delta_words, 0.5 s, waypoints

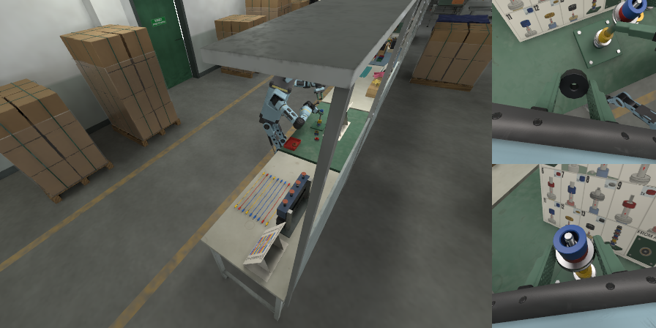R 770 1258 2096, 83 54 8, 9 0 -100, 55. L 795 1188 2288, 17 88 -45, -94 0 -35, 38. Base. Camera 2272, -5 69 72, 100 7 0

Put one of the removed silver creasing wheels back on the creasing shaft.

R down 12 tipaway 0 close 10 L up 1 tipright 1 close 6 B499500500
